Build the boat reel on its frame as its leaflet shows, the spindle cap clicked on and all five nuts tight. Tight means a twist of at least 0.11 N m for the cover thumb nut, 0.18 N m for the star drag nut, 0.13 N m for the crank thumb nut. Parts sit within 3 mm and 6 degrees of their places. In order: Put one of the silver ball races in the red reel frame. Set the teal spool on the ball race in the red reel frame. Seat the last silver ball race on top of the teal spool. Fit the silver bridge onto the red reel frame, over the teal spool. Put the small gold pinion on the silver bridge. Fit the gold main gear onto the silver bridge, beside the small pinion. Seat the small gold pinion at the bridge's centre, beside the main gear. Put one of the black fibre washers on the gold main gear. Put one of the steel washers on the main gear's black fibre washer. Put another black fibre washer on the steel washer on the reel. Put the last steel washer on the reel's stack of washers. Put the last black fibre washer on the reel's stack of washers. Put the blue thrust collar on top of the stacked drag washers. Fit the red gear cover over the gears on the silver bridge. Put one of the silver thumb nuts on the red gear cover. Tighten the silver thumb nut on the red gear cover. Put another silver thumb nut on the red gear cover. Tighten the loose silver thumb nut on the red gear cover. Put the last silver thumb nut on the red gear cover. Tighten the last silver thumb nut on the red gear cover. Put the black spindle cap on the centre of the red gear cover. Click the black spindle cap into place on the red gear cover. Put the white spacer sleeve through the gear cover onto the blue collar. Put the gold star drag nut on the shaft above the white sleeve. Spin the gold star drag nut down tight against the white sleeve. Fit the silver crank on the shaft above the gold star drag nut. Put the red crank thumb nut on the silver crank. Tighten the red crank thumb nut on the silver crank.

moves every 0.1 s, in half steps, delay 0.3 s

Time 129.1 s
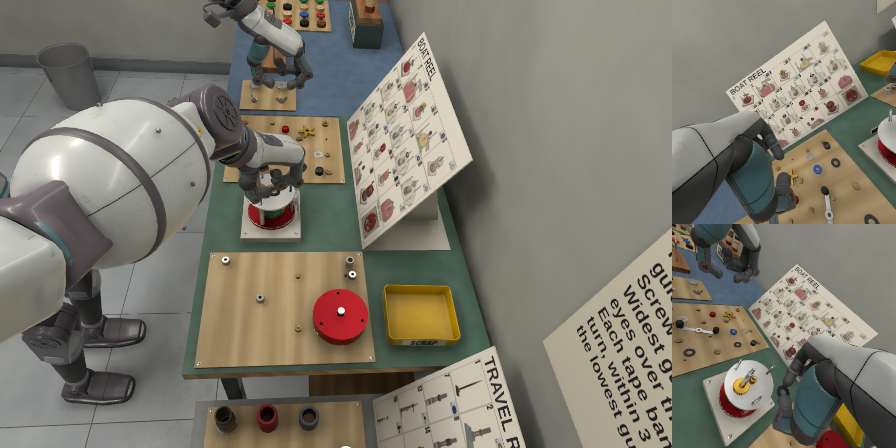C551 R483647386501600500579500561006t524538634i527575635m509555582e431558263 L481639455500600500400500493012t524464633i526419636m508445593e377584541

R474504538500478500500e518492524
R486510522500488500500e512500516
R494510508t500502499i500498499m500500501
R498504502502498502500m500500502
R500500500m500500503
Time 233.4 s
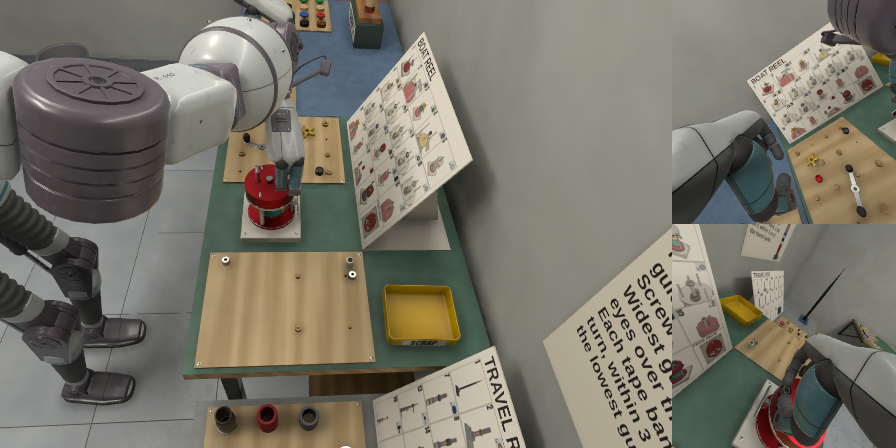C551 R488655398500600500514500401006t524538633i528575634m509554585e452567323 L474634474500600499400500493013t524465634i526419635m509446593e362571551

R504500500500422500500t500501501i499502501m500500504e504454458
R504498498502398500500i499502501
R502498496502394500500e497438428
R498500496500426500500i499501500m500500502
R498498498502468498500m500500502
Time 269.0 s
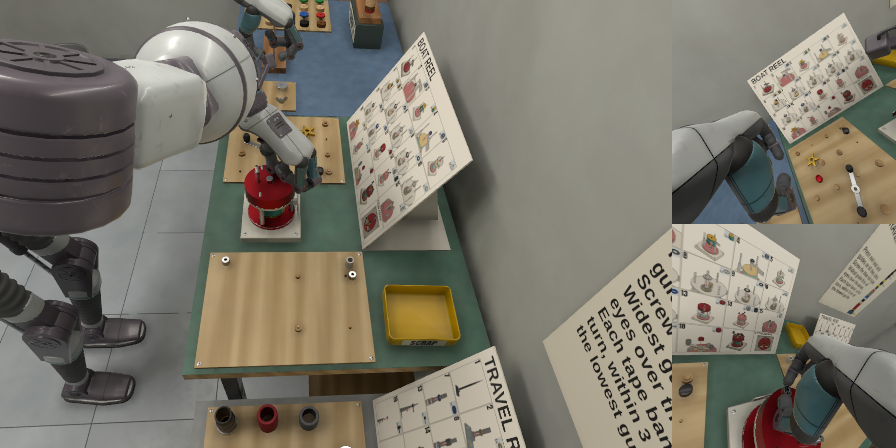C551 R489656398500600500581500441004t524540634i527576636m509554592e452555310 L474634474500600499400500493013t524465634i526419635m509446593e362571551

R502502498500506500500t502514492i503487492m500499496
R500500500500544500500t502515492e504522530
R498500502500586500500t502515493i503487494m500500496
R498500504500606500500m500500496e501558566
R498500504500602500500t501511496i501491496m500500498e501540564
R500500502500566502500t501504499i500497499m500499501
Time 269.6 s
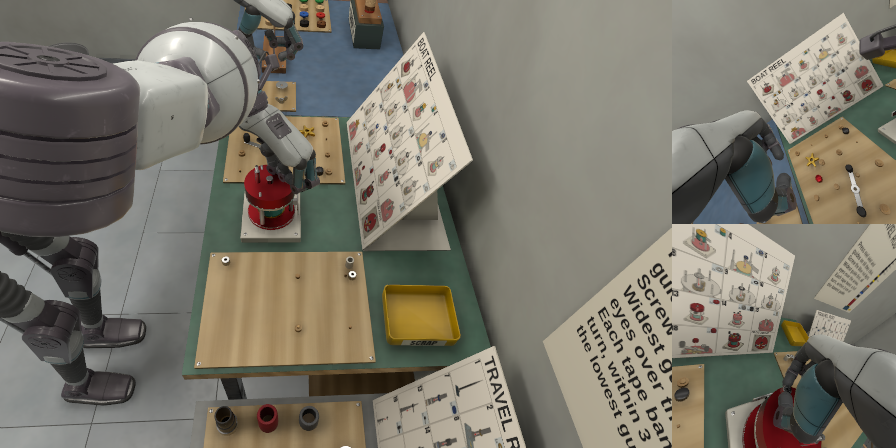C551 R489656398500600500573500431000t524542632i528572634m509553589e453557312 L474634474500600500400500493013t524465634i526419635m509446593e362571551

Rt501500500i499500500m500500503
Rt501499499i500501499
R500500500500500500500t501499499i499501499
Rt500499499i499502499
Rt500498499i499503500
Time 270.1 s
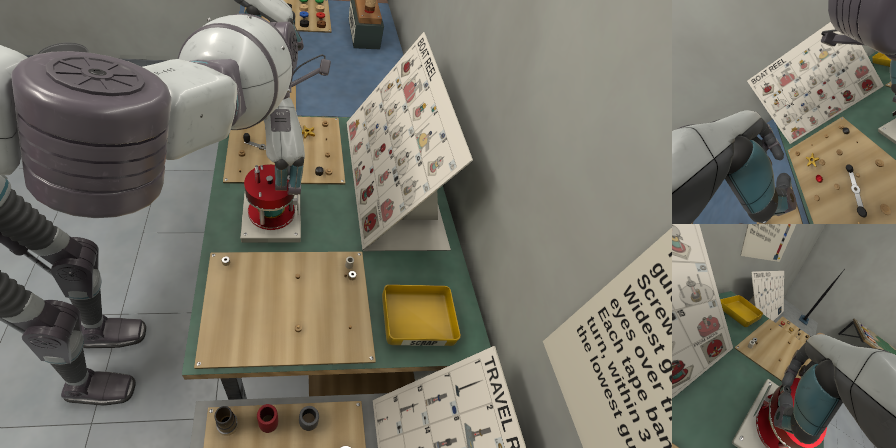C551 R488655398500600500514500401001t524541633i528573635m509553587e453566324 L474634475500600499400500493013t524465634i526419635m509446593e362571551

hold
hold
Rt501500501i500501501m500500502
R500500500500494500500t500500501i499502501m500500503
R502500498500456500500m500501503e504470482
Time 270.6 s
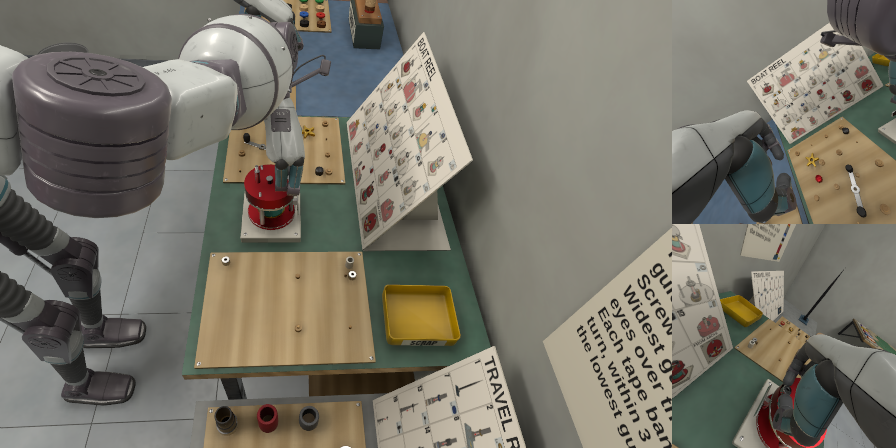C551 R488656398500600500514500401006t524539632i527576634m509553589e453566324 L474634474500600499400500493013t524465634i526419635m509446593e362571551

R504500498500414500500
R502500496500394500500e501438440
R500500496500398500500m500500501
R500498496500434498500
hold
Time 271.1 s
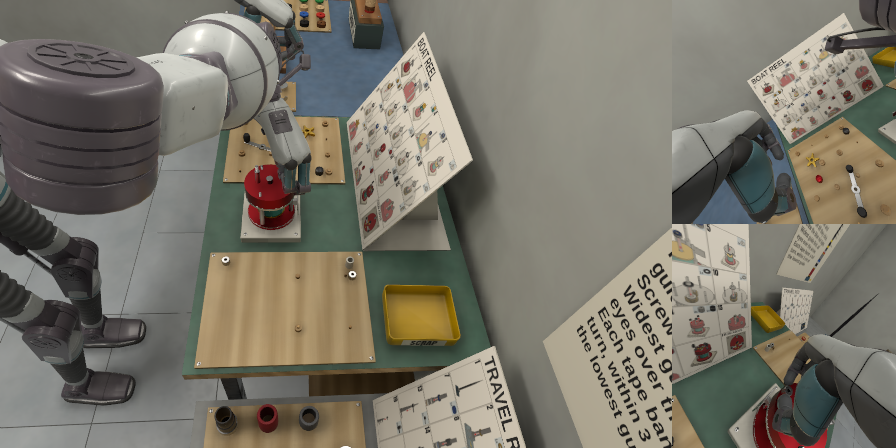C551 R489656398500600500552500415007t524538633i526578635m509554592e453561320 L475634475500600499400500493013t524465634i526419635m509446593e362571551

R500502502502496500500
Rt500501500i500499500
Rt500505500i500496500
hold
Ri501496500
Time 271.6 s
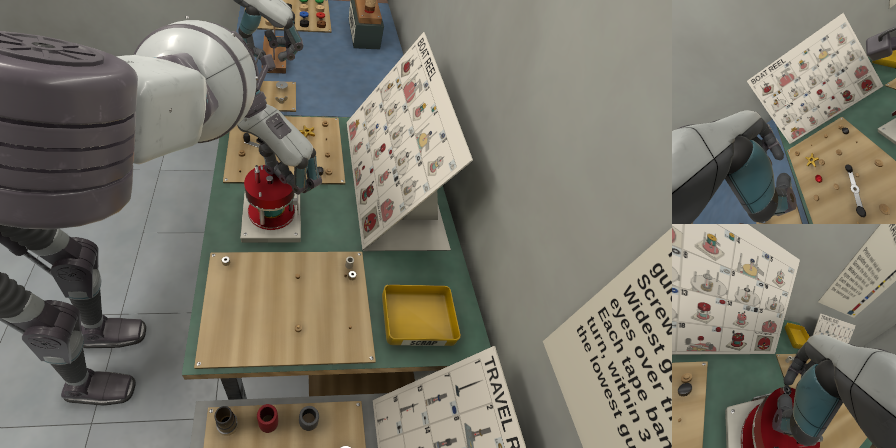C551 R489656398500600500581500441007t524538633i526578635m509554593e453553310 L474634474500600499400500493013t524465634i526419635m509446593e362571551

Rt500502499i500498499
R502500500t501510495i502491495m500500497
Rt502517491i503485491m500499496
hold
R502498500500508500500t503517492i503484492m500500496
R502498500502546500500t503516493i503485493m500500496e504518532
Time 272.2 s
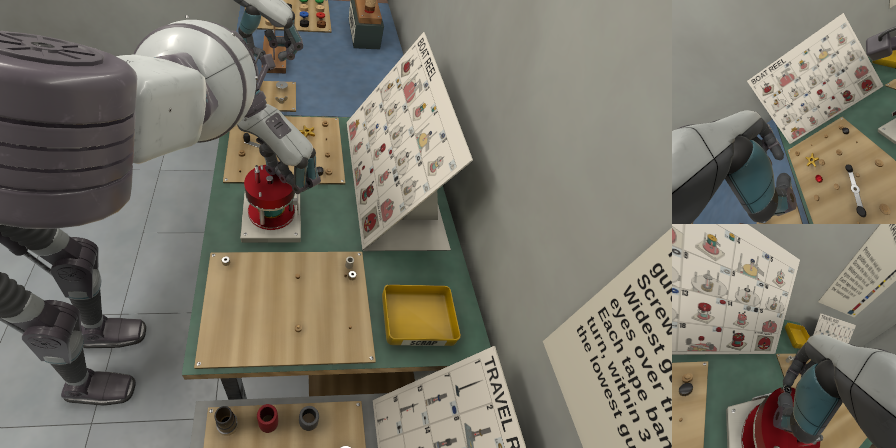C551 R489656398500600500581500441001t524542633i527573634m509554592e453553310 L474634474500600499400500493013t524465634i526419635m509446593e362571551

R500498502502586500500t502515493i502487493m500500496
R500500502500606500500t502513494i501489494m500500496e501556564
R500500504500602502500t502509496i501492496
R498500502500566502500t501503499i501497499m500500501
Rt501500500i501500500m500500503
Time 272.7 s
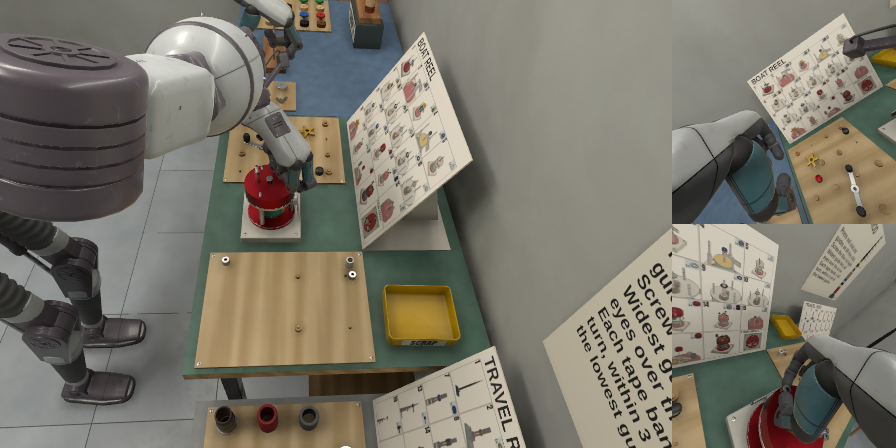C551 R488656398501600501559500419000t524543633i528572635m509553586e453558316 L474634474500600500400500493013t524465634i526419635m509446593e362571551

Rt501499500
Ri501501500m500500501
Rt501500499i501501500
Rt500498499i500503500
Rt501497499i500504500
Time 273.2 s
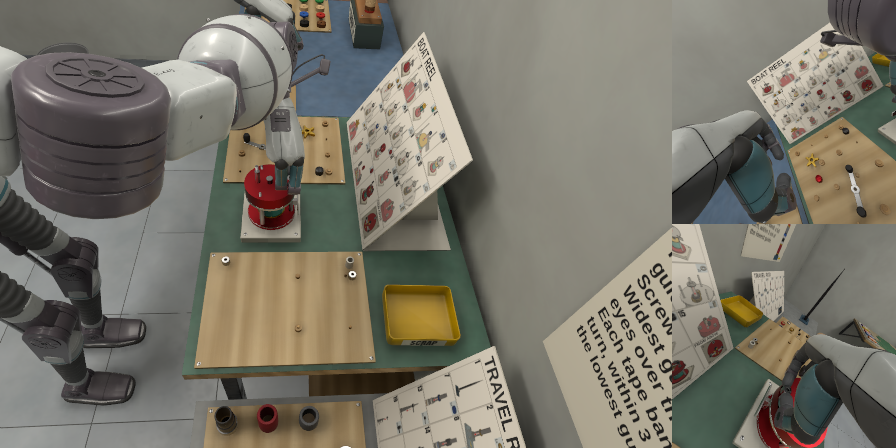C551 R488655398501600500514500401002t523541633i528573635m509554586e453566324 L474634474500600500400500493013t524465634i526419635m509446593e362571551

Ri499504500
Rt500499500i499504500
R500500500500494500500t500501500
R502500498500456500500i500502501e504470482
R504500496500416500500t500501500
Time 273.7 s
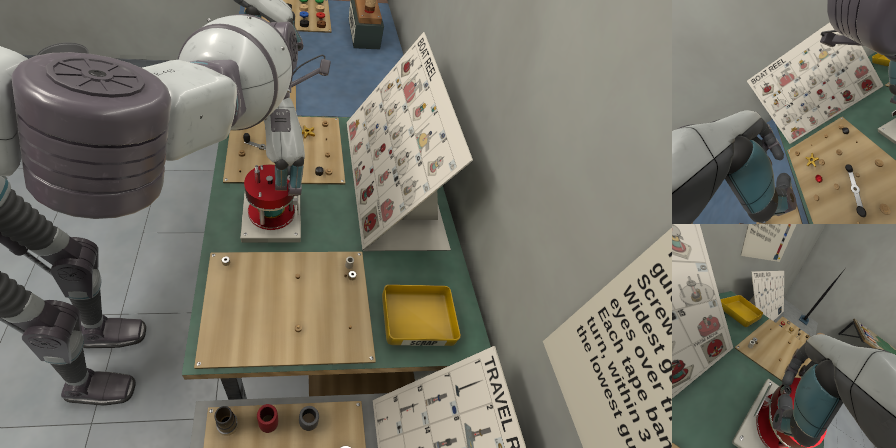C551 R488656399500600500514500401006t524538632i529576634m509553586e453566324 L474634474500600499400500493013t524465634i526419635m509446593e362571551

R504498496500396500500i501500501e501438440
R500500496500398500500i500499500m500500502
R500498498500434498500
R500500498502474498500t500500501m500500502
hold
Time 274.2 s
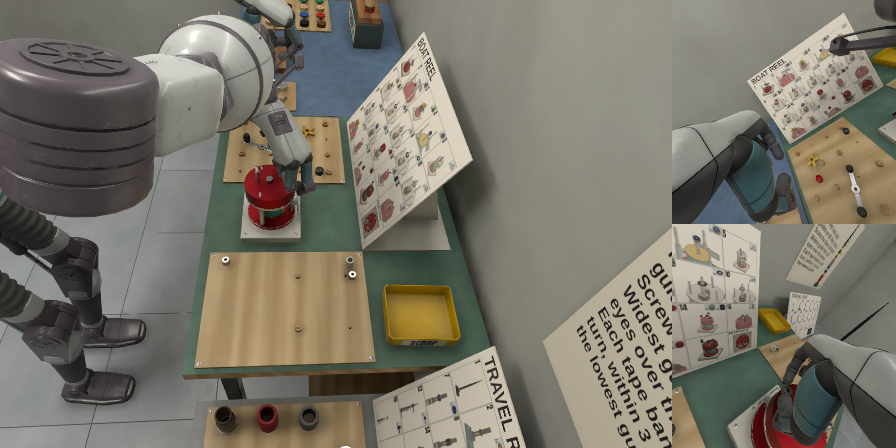C551 R489656398500600500560500420007t524539632i528579635m509553586e453558316 L474634474500600499400500493013t524465634i526419635m509446593e362571551

Rt500501501i498499500m500501505
Rt500504500i499496500
Rt500505500
Rt500500499i499500500
Rt500504498i500497498m500500499
